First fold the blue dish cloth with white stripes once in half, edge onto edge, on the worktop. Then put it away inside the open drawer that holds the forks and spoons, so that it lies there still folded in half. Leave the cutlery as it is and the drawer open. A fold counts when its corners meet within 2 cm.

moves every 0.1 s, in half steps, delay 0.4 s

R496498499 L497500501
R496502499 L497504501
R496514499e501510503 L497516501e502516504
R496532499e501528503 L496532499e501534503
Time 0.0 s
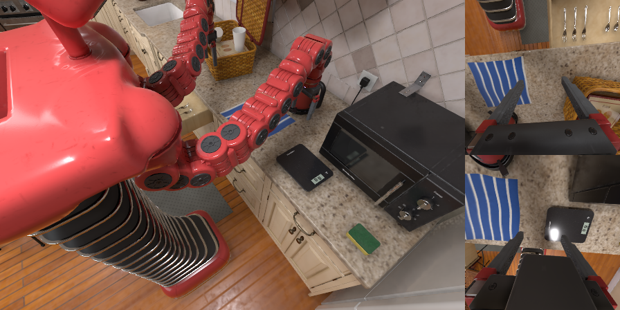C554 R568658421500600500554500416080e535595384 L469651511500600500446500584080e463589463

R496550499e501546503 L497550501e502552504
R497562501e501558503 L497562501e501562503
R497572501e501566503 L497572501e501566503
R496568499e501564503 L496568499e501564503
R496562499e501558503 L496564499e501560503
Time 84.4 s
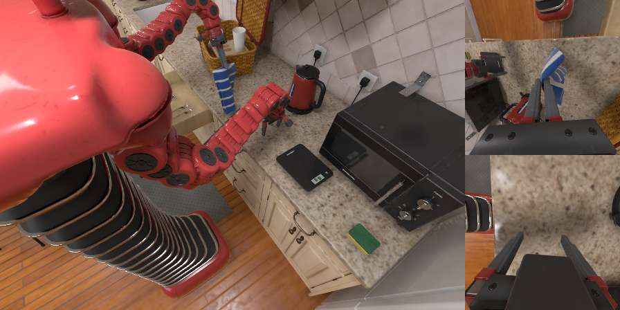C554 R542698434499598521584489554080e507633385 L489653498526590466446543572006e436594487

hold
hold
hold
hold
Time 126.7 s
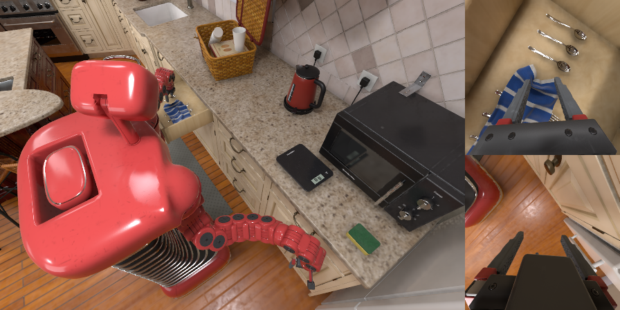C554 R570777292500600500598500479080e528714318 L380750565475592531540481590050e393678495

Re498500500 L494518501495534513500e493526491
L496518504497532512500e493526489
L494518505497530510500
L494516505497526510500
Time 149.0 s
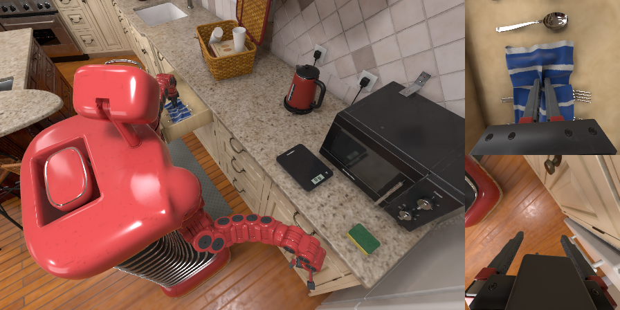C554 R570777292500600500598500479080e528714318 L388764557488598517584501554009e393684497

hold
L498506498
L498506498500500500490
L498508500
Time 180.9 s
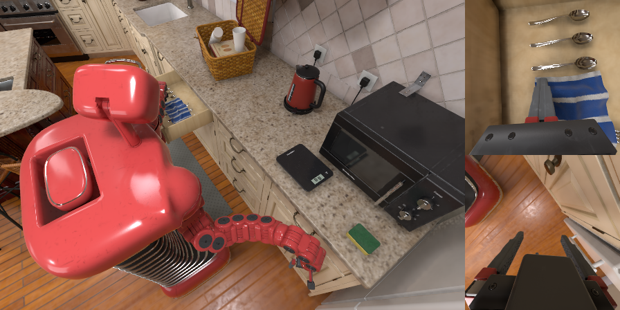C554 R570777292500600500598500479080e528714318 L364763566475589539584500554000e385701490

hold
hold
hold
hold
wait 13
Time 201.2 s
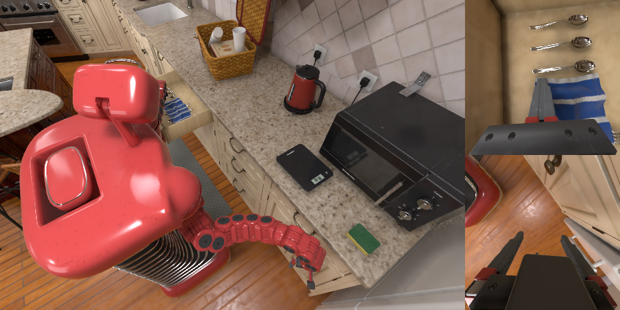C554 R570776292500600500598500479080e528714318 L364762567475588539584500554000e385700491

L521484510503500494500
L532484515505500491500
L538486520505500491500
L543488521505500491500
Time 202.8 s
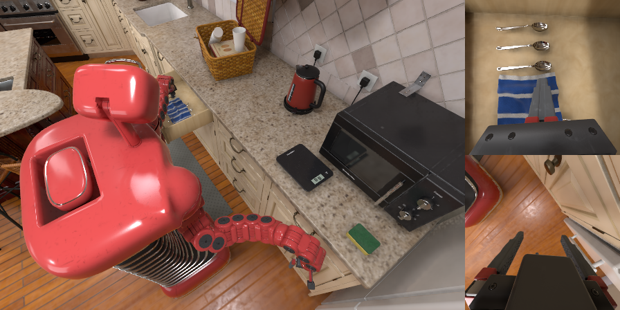C554 R570777292500600500598500479080e528714318 L384755576487587548583483554000e392696493

hold
hold
hold
L497500490e501502494
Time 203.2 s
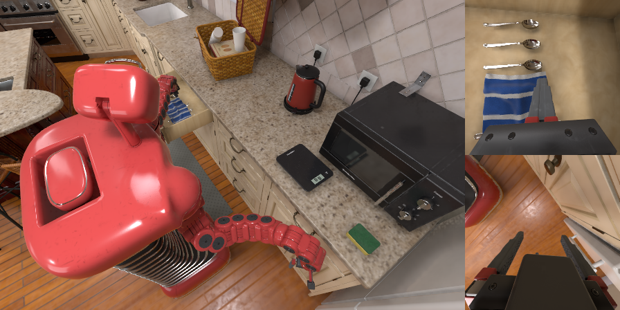C554 R570777292500600500598500479080e528714318 L389756578490586549582479553000e394694495

L496498482498502500500
L495494470496502502500
L496492464496502502500
L495492454494500505500
L496488450494500505500
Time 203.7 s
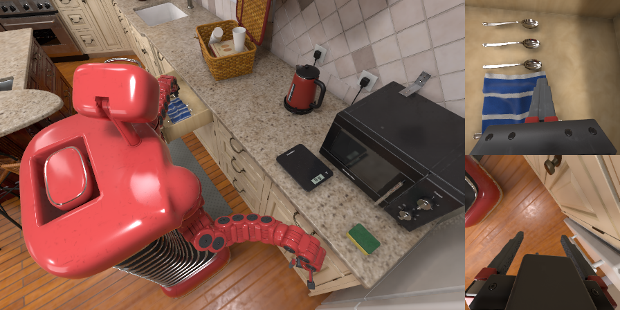C554 R570777292500600500598500479080e528714318 L389756578490586549582479553000e394694495

L498486446492500505500
L496486446492500505500
L498490446490500503500
L494488450492500505500
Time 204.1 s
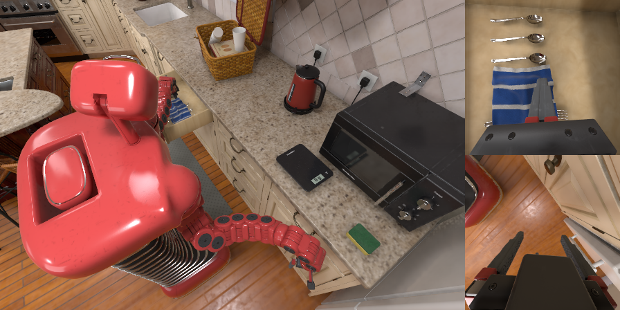C554 R570777292500600500598500479080e528713318 L389754571489587548583482553000e395699490

L495490452492500505500
L495490456492500505500
L496490462492500503500
L495496470492500503500
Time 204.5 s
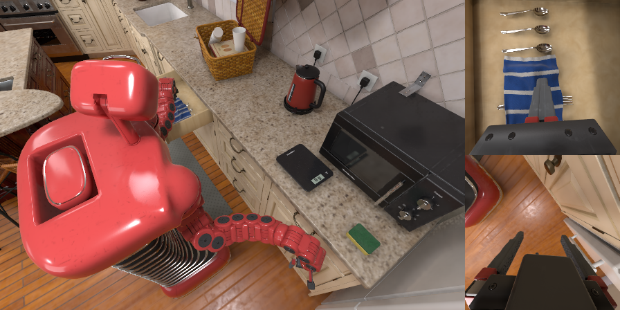C554 R570777292500600500598500479080e528713318 L389752562487589544583486553000e401703484

L496498480
hold
hold
hold
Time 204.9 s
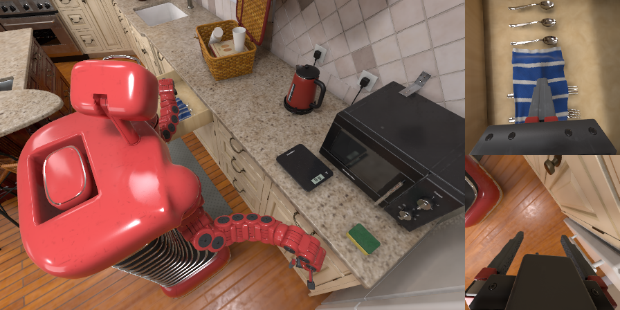C554 R570777292500600500598500479080e528713318 L388750555485590542584489553000e406705481

hold
L496500502502494496514
L496500504503488492509
L497498506503484490500
L497498508503482488500
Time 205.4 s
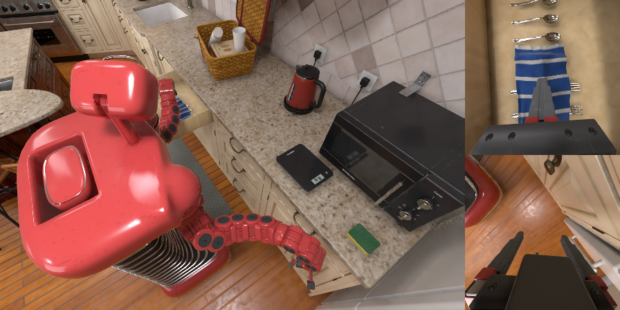C554 R570777292500600500598500479080e528713318 L388750553484590540584491554000e407705480

L497498508504480485500
L497500506504478485507
L497498506504476483500
L497498508504474483510
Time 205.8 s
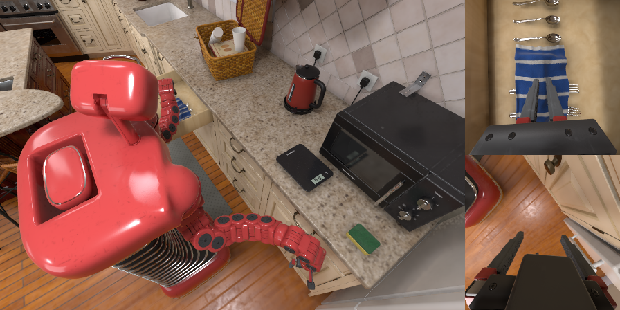C554 R570777292500600500598500479080e528713318 L388750553485590540581487558010e406705481

L495496511504472481500
L495498511504472479514
L495498511504470479500
L495498511504470479517
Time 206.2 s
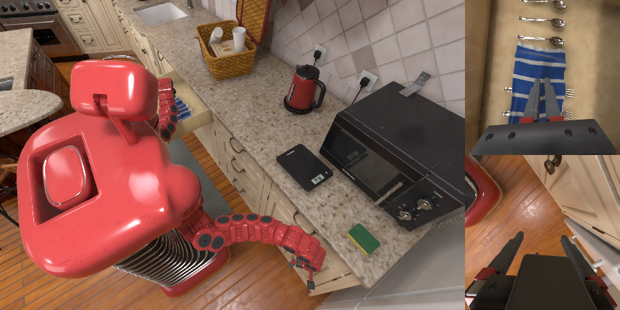C554 R570777292500600500598500479080e528713318 L388750555488591540571480567008e404704482

L497498512504468477500
L497500512504468477503
L495500513503466475500
L495500513501464476504
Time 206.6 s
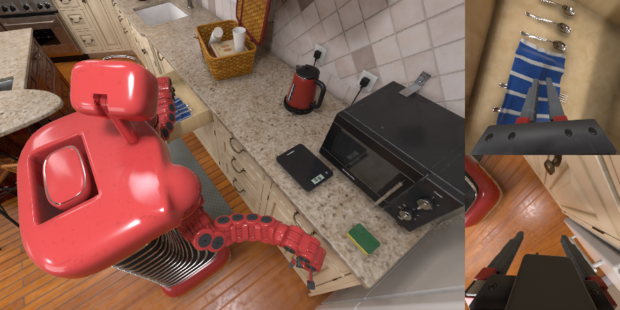C554 R570777292500600500598500479080e528713318 L387749556491591540558472576015e401703483

L495500513501464476500
L497500512501464476503
L495502513501464474500
L498502514501462474503
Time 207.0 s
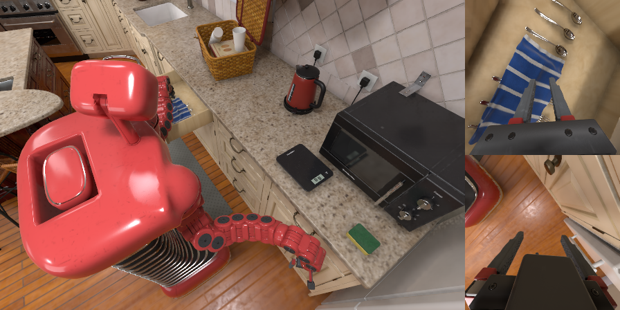C554 R570777292500600500598500479080e528713318 L387749558494591541539464585028e397702484

L498502514501462474500
L497504512499462474504
L497504512499462474500
L497504512499462474500
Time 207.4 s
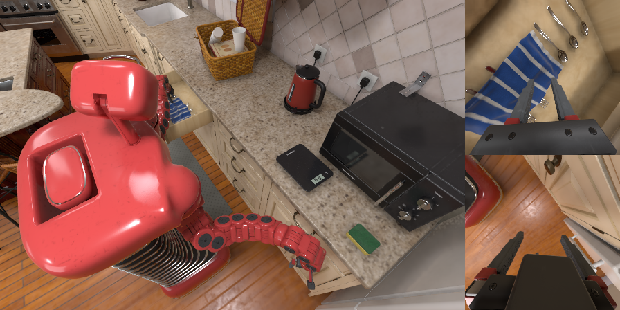C554 R570777292500600500598500479080e528713318 L386749561499591541511460591035e393701486

L497504512499462474500
L495506511497462474500
L495506511497464474500
L495506513497464476504
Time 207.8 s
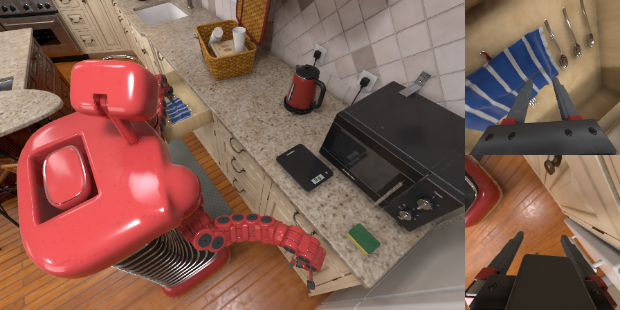C554 R570777292500600500598500479080e528713318 L386750563504591541485460591042e388699488

L496506515497464476500
L496508515495466476500
L497508512495468476497
L495504511496468478500
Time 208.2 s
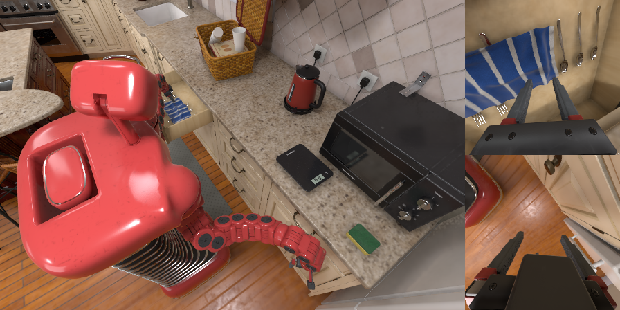C554 R570777292500600500598500479080e528713318 L386751565509591540459466585042e385698489

L495504511496468478500
L497506510496470480500
L495508511496472480500
L497508508496474482500
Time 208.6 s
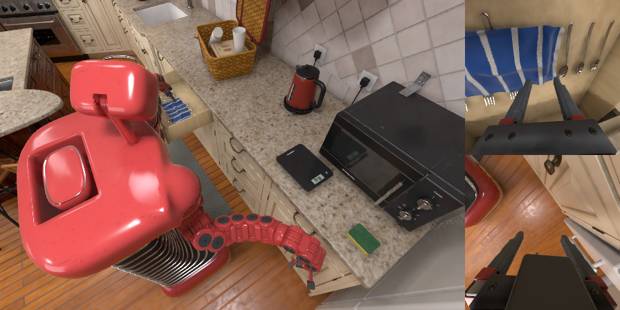C554 R570777292500600500598500479080e528713318 L386752567513591540439475575046e381696491

L497508508494474483500
L499506508496476484500
L495504509496478484500
L494508505494480485500
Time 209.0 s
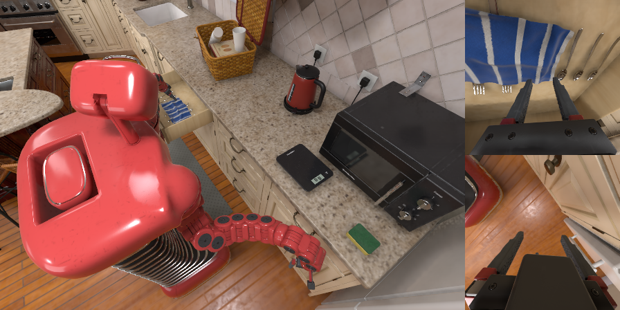C554 R570777292500600500598500479080e528713318 L385753569516590541424485563043e379693492

L497506506494482487500
L497504506497482488500
hold
hold
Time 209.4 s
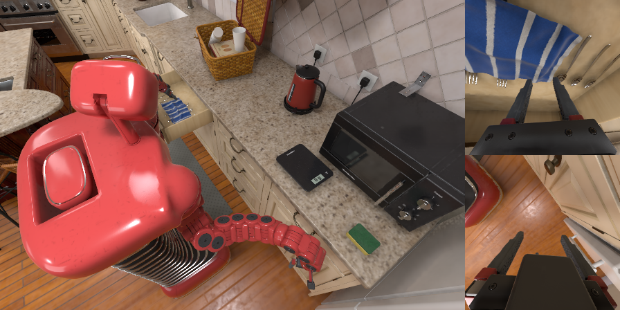C554 R570777292500600500598500479080e528713318 L385755570519589541415495552043e377691493

hold
hold
hold
hold
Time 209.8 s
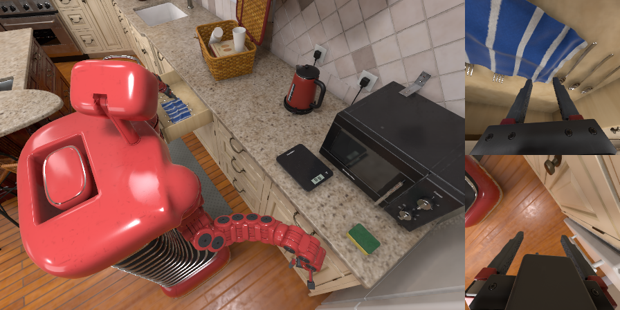C554 R570777292500600500598500479080e528713318 L385756571522589540410503543043e376687495

L498504500500498500500
L500508502502496498500
L500512502e500510496
L502512504504496498500e498512496
L500512504504496498500e498510496
L498512504e502510498
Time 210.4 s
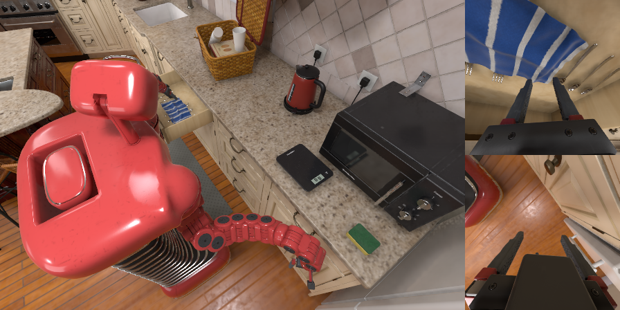C554 R570777292500600500598500479080e528713318 L385756571521589541409503542043e376687495

L500514504
L500514504
L500514504
L498512502
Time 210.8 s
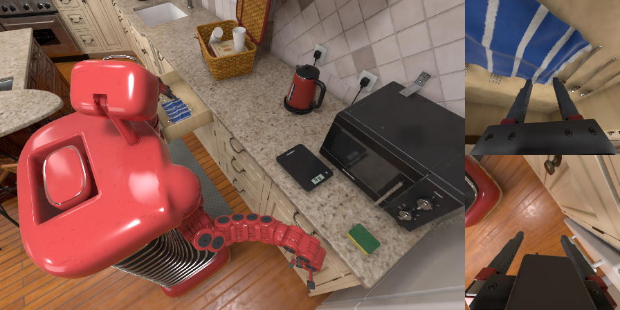C554 R570776292500600500598500479080e528713318 L385758572521588543408503540043e376689494

L498510502
L496510502
L500510502
L500510500500498500500
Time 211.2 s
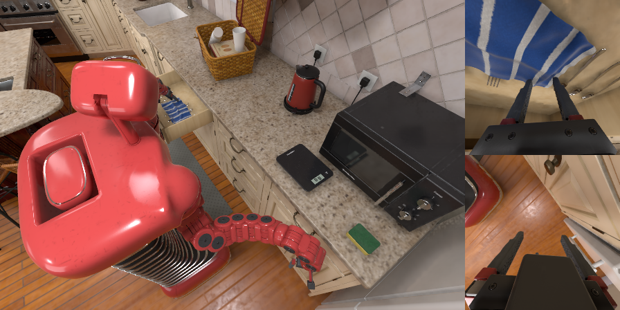C554 R570777292500600500598500479080e528713318 L386761572522588543408504540043e377690495

L500510498
L498508498
L496510496
L498500500
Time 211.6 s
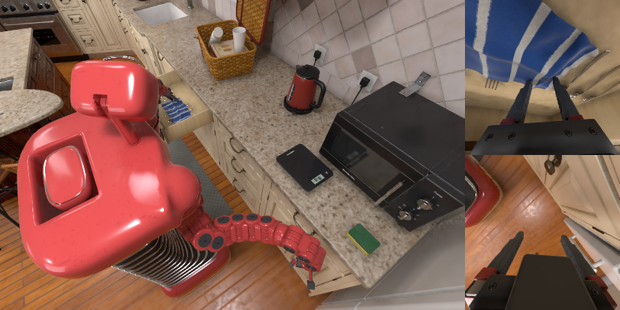C554 R570776292500600500598500479080e528713318 L386762573522588543408504540043e378691496

hold
L500500500
hold
L498500498
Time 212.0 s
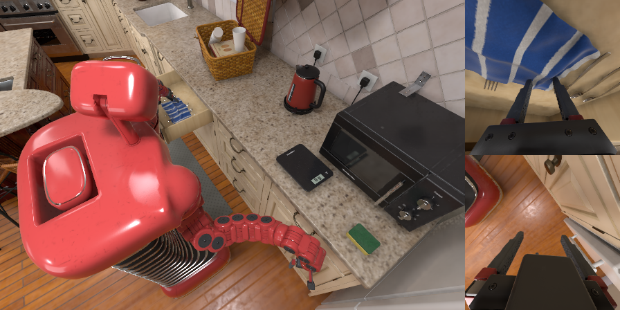C554 R570777292500600500598500479080e528713318 L386763573522587544408503539043e378692495

hold
hold
hold
hold
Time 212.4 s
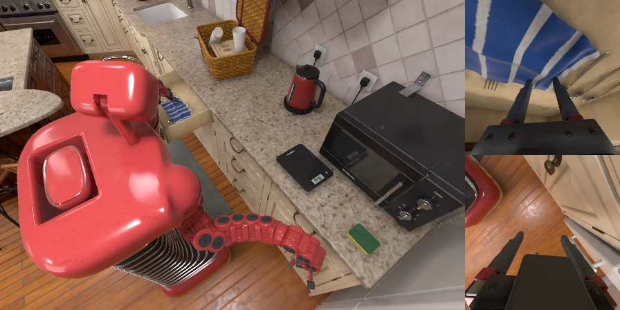C554 R570777292500600500598500479080e528713318 L386763573521588543408504539043e378691495

hold
hold
L498502500
hold
L500504500
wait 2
L498504500
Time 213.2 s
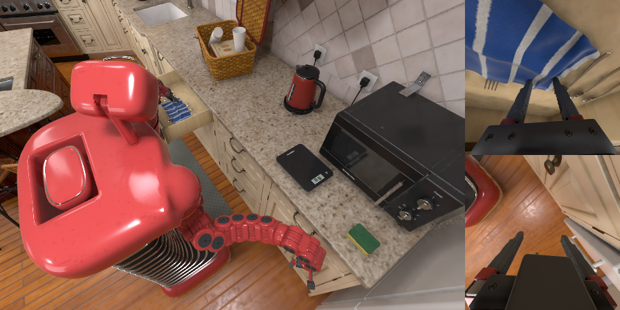C554 R570777292500600500598500479080e528713318 L386763573522588543408504539043e378692495

L498506500
hold
L498506500
hold
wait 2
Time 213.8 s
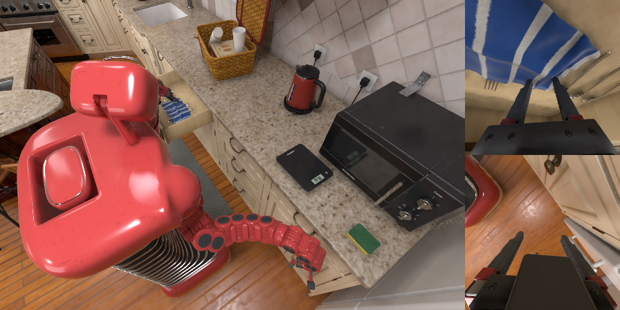C554 R570777292500600500598500479080e528713318 L386763573522588543408504539043e378692495

hold
hold
hold
hold
hold
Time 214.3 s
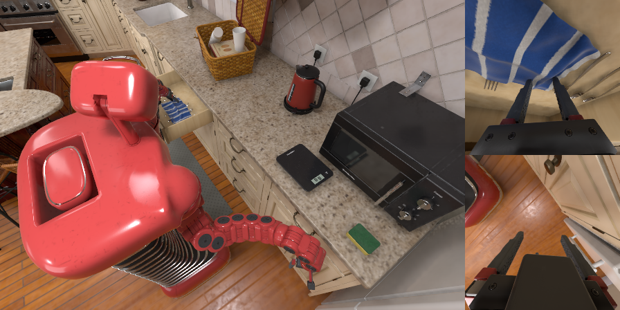C554 R570777292500600500598500479080e528713318 L386763573522588543408504539043e378692496

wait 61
L500506500500500500496
hold
L498506500500500500494
hold
hold
L496506500500500502497
hold
hold
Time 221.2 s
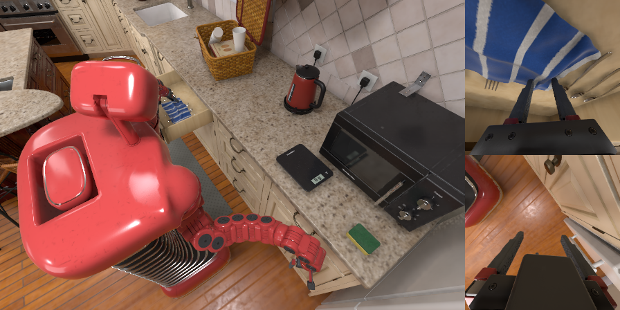C554 R570777292500600500598500479080e528713318 L386763573522587543408504539037e378692495

L496506500500500500497
L496506500500500500495
hold
hold
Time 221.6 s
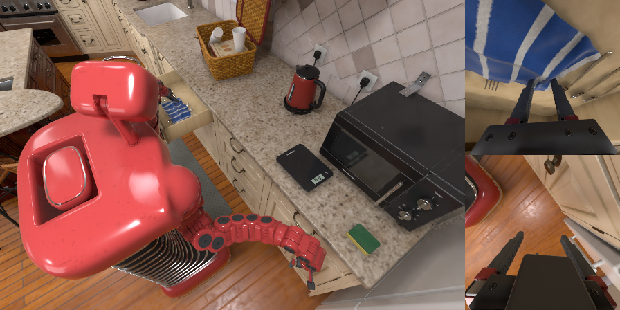C554 R570777292500600500598500479080e528713318 L386763573522587544408503539035e378692495

L496506502500500502497
L496506502500500502496
L496506500498500500494
hold
